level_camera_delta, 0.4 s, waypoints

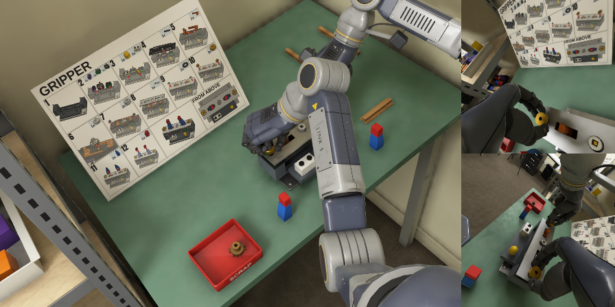R 92 827 741, 1 100 0, -81 1 -59, 19, tips 14 29 124, 24 63 126, 6 62 125, -10 43 56, -22 42 51. L -51 825 632, 0 100 0, 100 0 -10, 18, tips 16 -29 125, 24 -62 126, 6 -62 125, -10 -43 56, -22 -42 51. Base. Camera 940, -13 79 60, 99 16 0

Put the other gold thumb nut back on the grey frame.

R500501499500607501484t502517495i499492497m499493497r500499501l500500500 L500501500500607500485t501481494i498510496m500506498r500500500l500500500 B500500500
